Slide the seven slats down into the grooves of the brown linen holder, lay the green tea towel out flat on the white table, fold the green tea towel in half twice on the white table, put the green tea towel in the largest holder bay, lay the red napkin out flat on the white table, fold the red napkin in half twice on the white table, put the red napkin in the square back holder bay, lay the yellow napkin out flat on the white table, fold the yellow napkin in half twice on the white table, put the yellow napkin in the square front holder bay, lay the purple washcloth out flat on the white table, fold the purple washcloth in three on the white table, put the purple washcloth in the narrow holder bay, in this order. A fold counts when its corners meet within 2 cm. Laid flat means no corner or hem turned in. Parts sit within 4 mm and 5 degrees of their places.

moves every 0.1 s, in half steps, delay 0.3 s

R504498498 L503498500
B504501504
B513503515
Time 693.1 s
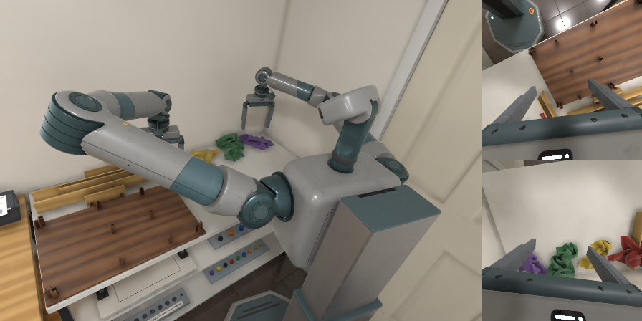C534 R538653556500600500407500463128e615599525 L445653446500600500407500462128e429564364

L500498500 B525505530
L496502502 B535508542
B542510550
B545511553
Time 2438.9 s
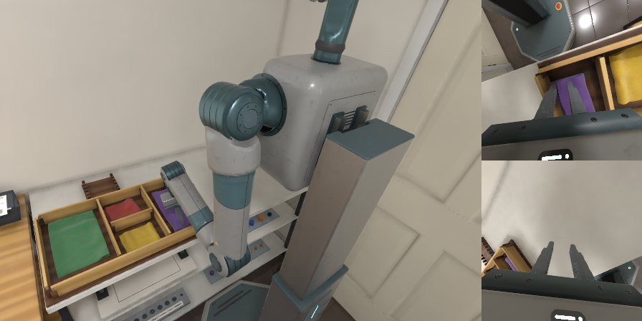C534 R522683505463593508590538480040e591571553 L471709437517598508412519455026e512661368

L498502496
L498502496
L498502496503500500500
hold
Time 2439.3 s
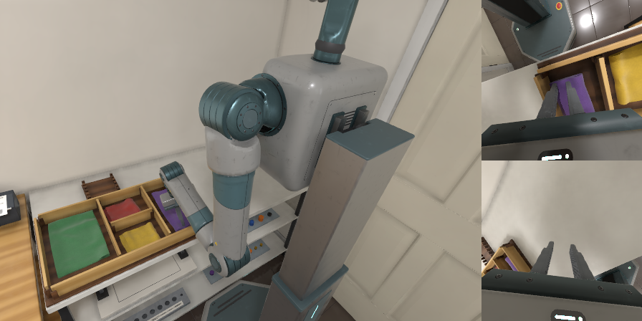C534 R522683505463593508590538480040e591571553 L470709437518598508412520456021e512661368

hold
hold
hold
L498500499500500500497
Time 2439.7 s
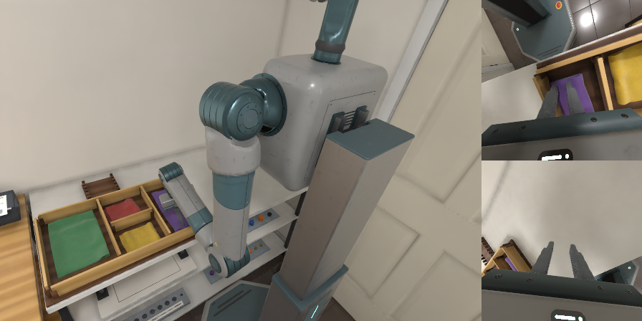C534 R522683505463593508590538480040e591571553 L470709437518598509412520457021e512661368

L497502498
hold
hold
hold
L500500497500500500497
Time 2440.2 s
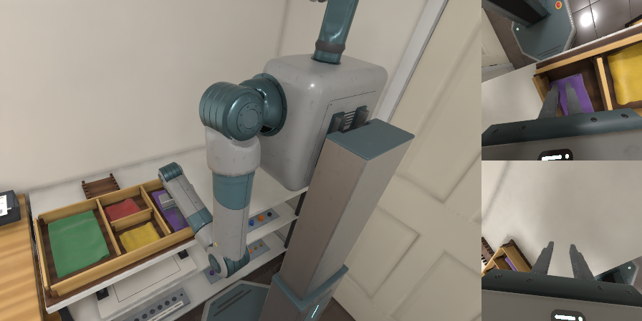C534 R522683505463593508590538480040e591571553 L470709437518598509412520457018e512661368

hold
L500500497
L498502496
hold
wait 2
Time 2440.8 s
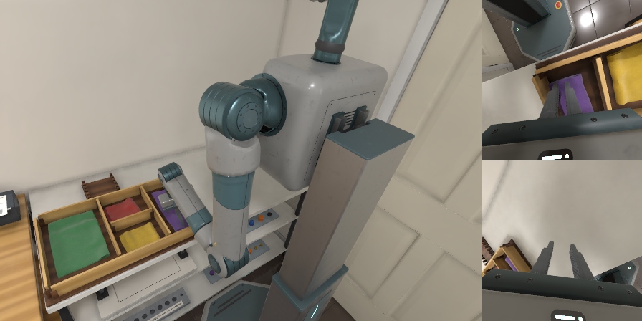C534 R522683505463593508590538480040e591571553 L469709437518598509412520457015e512661368

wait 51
L498502499500498500497
L498502499500498500496
hold
L500502497
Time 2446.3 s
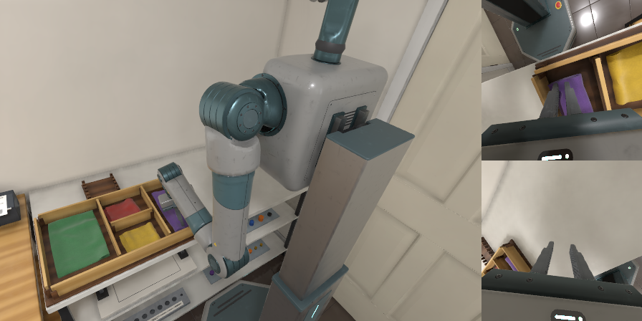C534 R522683505463593508590538480040e591571553 L469709437518598509412521457015e511661367

L500502497500500500497
hold
L500502497498500499503
hold
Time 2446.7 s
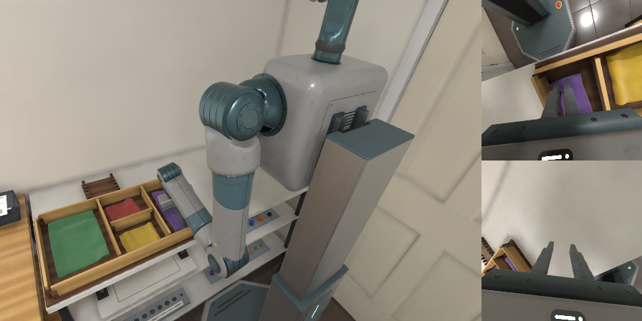C534 R522683505463593508590538480040e591571553 L469709436518598509413521456007e511661368

L498502496
L498502496500500500497
hold
L500502497500500500505
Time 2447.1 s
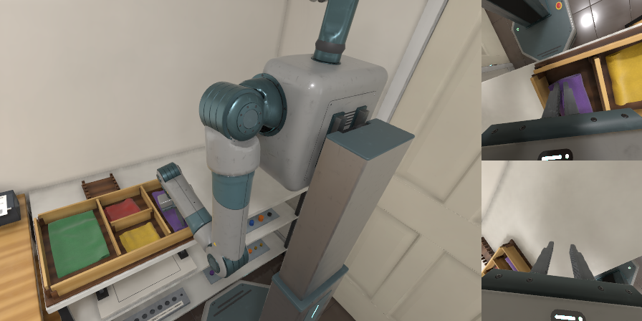C534 R522683505463593508590538480040e591571553 L469709436519598509413521456009e511661368

hold
hold
hold
hold
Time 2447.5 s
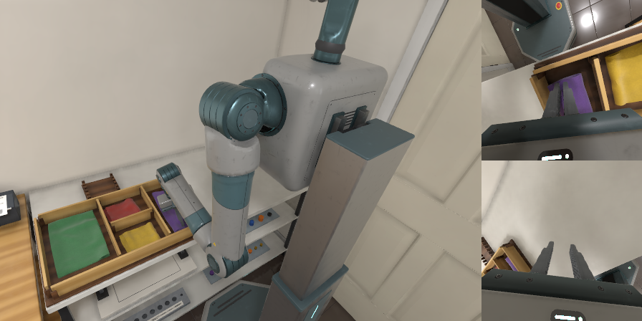C534 R522683505463593508590538480040e591571553 L469709436519598509413521456008e511661368

hold
L501498498500500503500
L501496498
L501494498
L503494500
L503492500499500502503
L503492500
L503490500500500503503
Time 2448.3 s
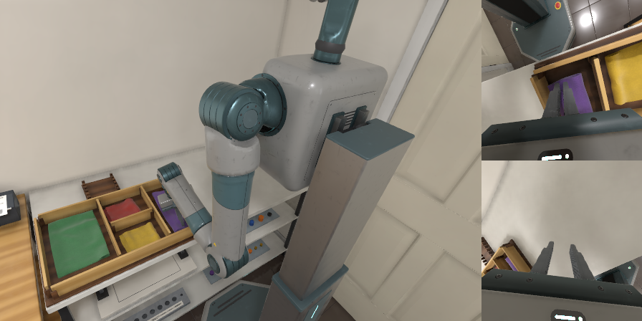C534 R522683505463593508590538480040e591571553 L469709436518598509412520456008e511661367

L503490500
L503490500500500503504
L501490498
L501490498500500500504
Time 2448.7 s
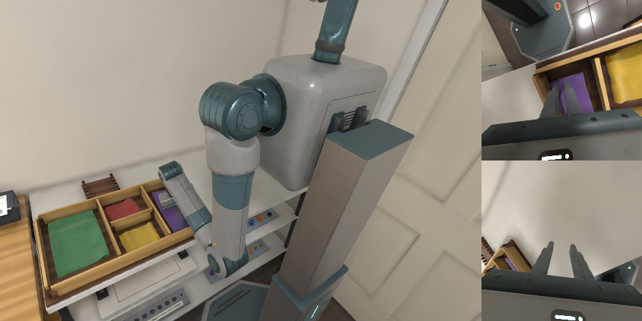C534 R522683505463593508590538480040e591571553 L469708436517598508412519456015e511661368

L501490498
L501490498500500500504
L501490498500500500500
L503490500
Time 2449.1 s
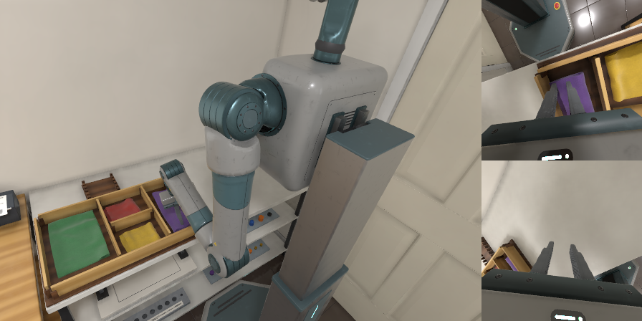C534 R522683505463593508590538480040e591571553 L469706437516598508412518456023e512661368

hold
L500494500
hold
L500498500500500500504
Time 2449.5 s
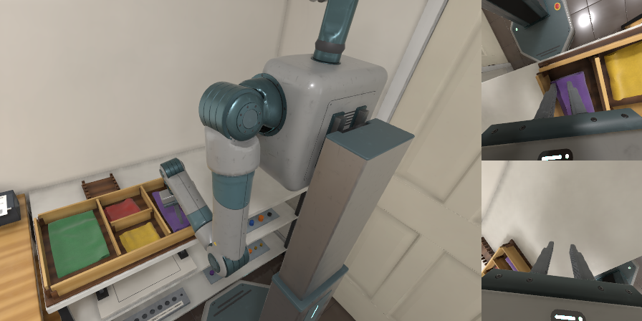C534 R522683505463593508590538480040e591571553 L470705437516598508412518456027e511661368

L501498498
hold
hold
L500500497500500500504
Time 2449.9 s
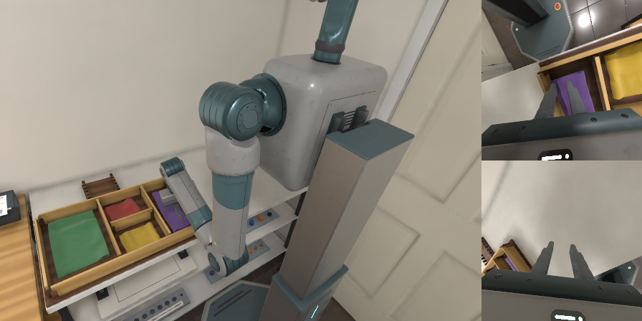C534 R522683505463593508590538480040e591571553 L470704437516598508412518456027e511661369

L500500497500500500497
hold
hold
L500498500
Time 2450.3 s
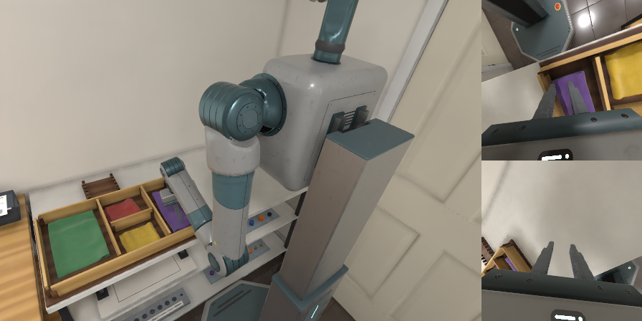C534 R522683505463593508590538480040e591571553 L470704437516598508412518456031e511661369

L498498503499498502500
L497498508498494506500
L496500509497492508500
L494500511496490509500
L492500511494490511500
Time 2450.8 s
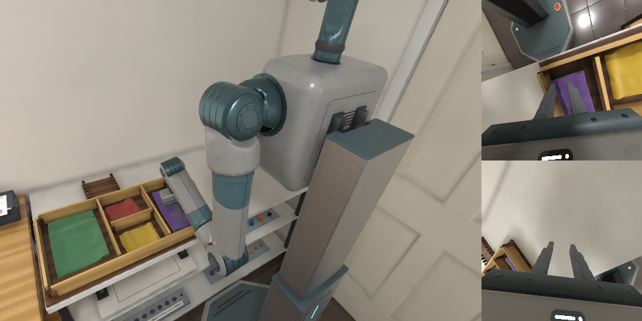C534 R522683505463593508590538480040e591571553 L470704437516598508412518456028e511661369

L490500513494488511500
L492500514494488511500
L493502512496490509500
L494502511494492508500
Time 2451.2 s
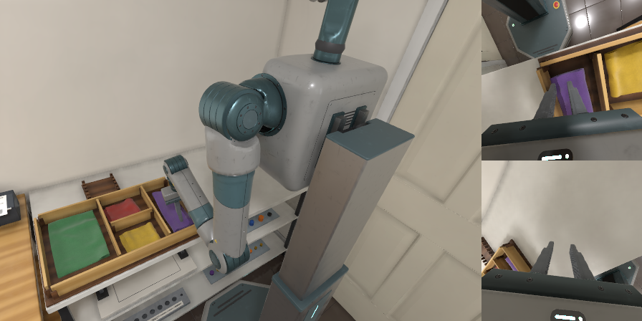C534 R522683505463593508590538480040e591571553 L469704439512599506414513452028e512661371

L495504506495494506500
L496506505
L499508502500496503500
L500508500
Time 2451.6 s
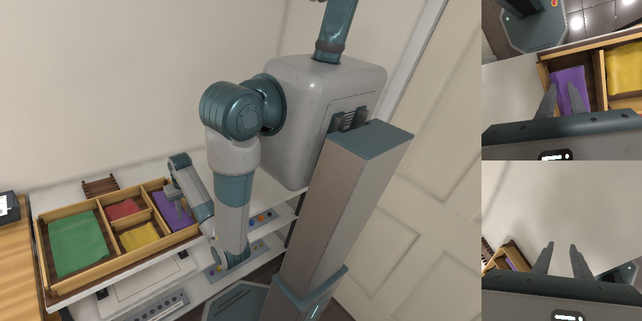C534 R522683505463593508590538480040e591571553 L467705442505600503416506445028e513661374

L500510497
L500510497500500500500
L500510497
L500510497
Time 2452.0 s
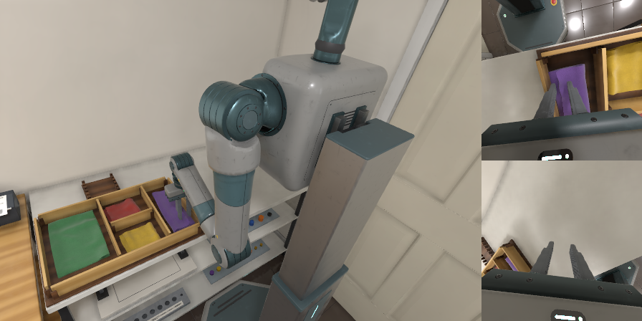C534 R522683505463593508590538480040e591571553 L467706443503600502418503443028e513661375

L500508497
L500508497
L500506497
hold
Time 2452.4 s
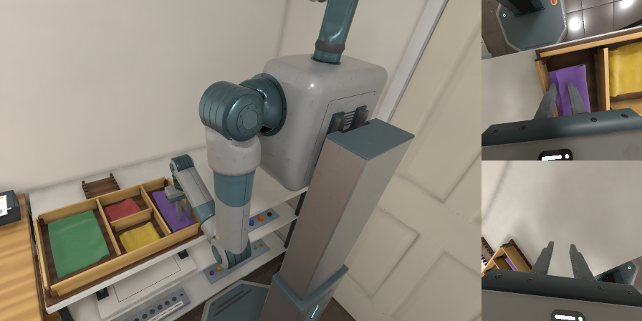C534 R522683505463593508590538480040e591571553 L467708442503600502418503443028e514661374

L500502497
hold
hold
hold
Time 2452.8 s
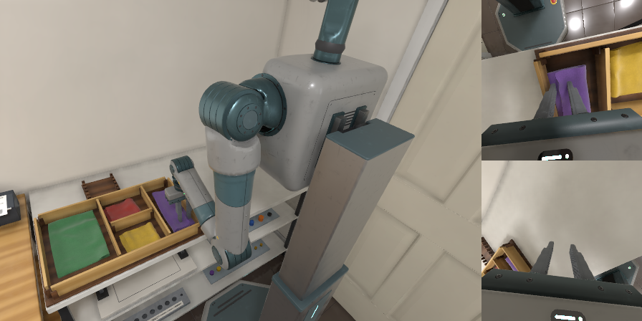C534 R522683505463593508590538480040e591571553 L467709442503600502418503443028e514661374

L500500497500500500497
hold
hold
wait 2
L498500499
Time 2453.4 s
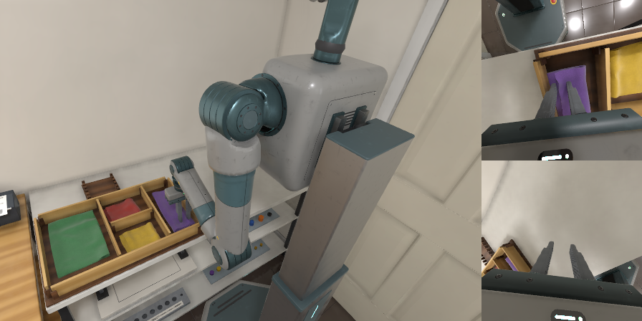C534 R522683505463593508590538480040e591571553 L467709442503600502418503443025e514661374

L498500499500500500497
L497500498
L497498498500500500497
L498498496500500500497
L498500496
L498500496
L498500496500500500497
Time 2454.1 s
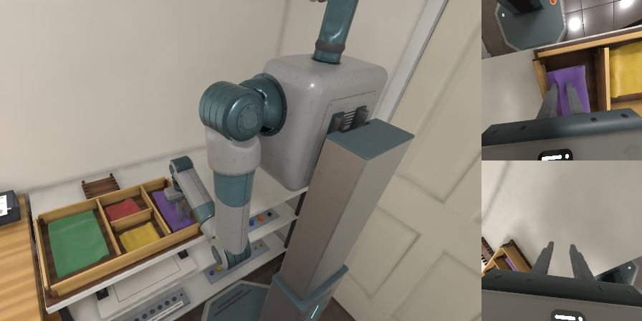C534 R522683505463593508590538480040e591571553 L466709442503600501418503443021e513661374

hold
L498500496
hold
L497500498
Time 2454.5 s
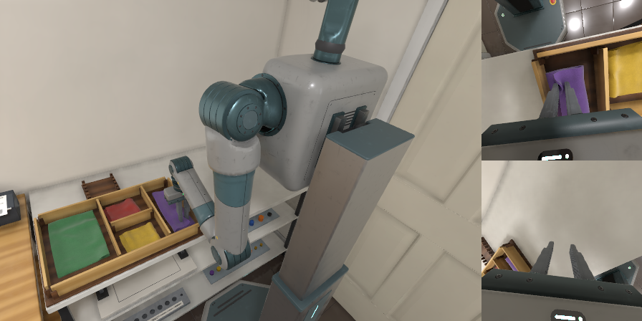C534 R522683505463593508590538480040e591571553 L466709442503600501418503443016e513661374

hold
hold
hold
hold
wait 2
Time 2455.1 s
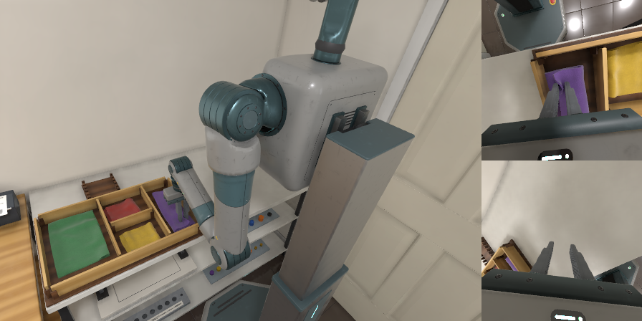C534 R522683505463593508590538480040e591571553 L465709442503600501418503443016e513661374

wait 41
L500500497500500500497
hold
hold
L500498497
L498498496500500500497
hold
hold
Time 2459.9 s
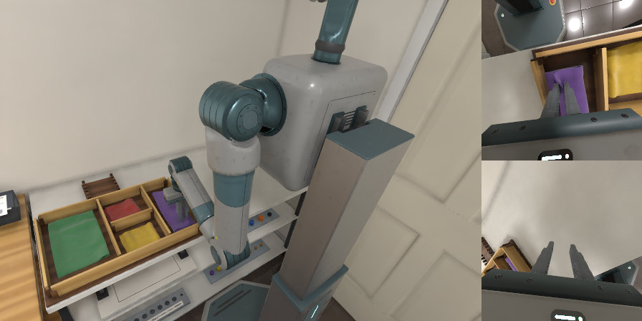C534 R522683505463593508590538480040e591571553 L465709442503600501418503443013e513661374

hold
L500500497
hold
L500500497502500501505
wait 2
L500500497500500500497
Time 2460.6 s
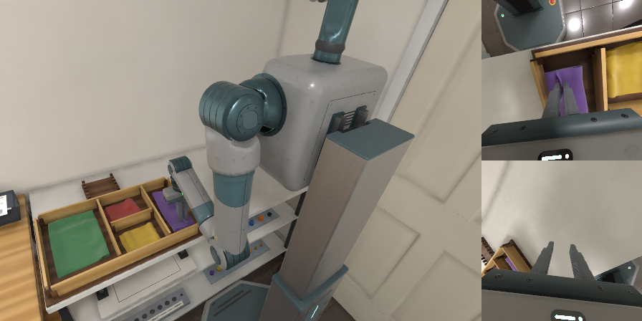C534 R522683505463593508590538480040e591571553 L465709442503600501418503443009e512661374

hold
hold
hold
L500498497501500498497
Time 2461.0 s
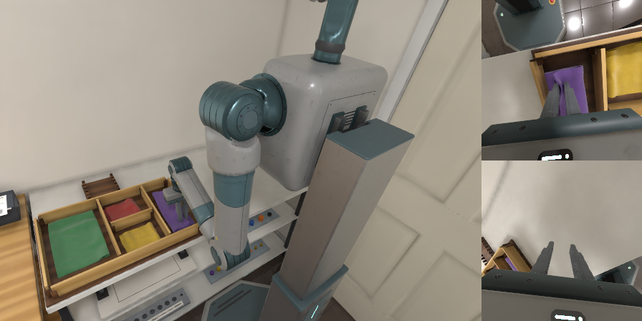C534 R522683505463593508590538480040e591571553 L465709441502600502418503443011e513661373

hold
hold
L500498497501500498497
L500500497502500497500
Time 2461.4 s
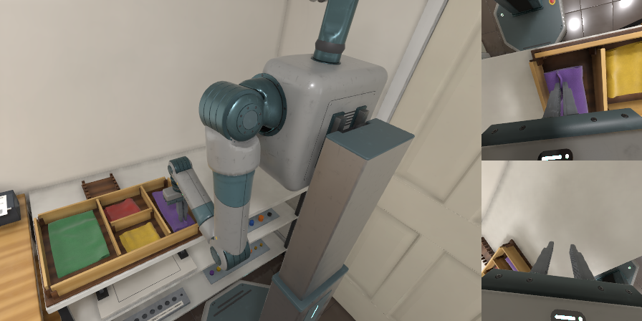C534 R522683505463593508590538480040e591571553 L465709441503600502418503443006e513661373

hold
L500500497
hold
L500498497
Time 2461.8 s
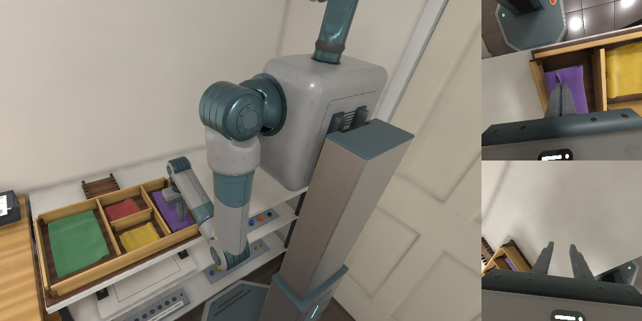C534 R522683505463593508590538480040e591571553 L465709441504600502418505443003e512661373

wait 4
L500498497
L500496497
L500494497
L501494498
L501494498
L503494500
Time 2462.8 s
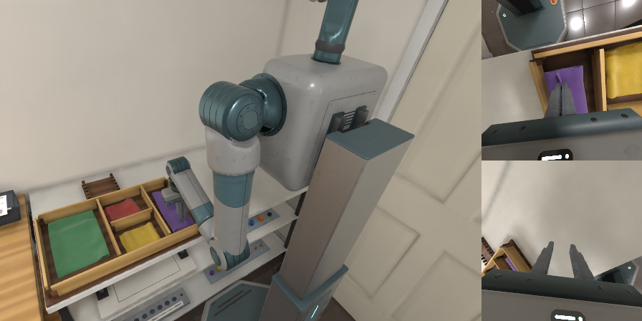C534 R522683505463593508590538480040e591571553 L465709441504600503418505443003e512661373

L503494500e504500511
L503494502
L503496502
L504498501
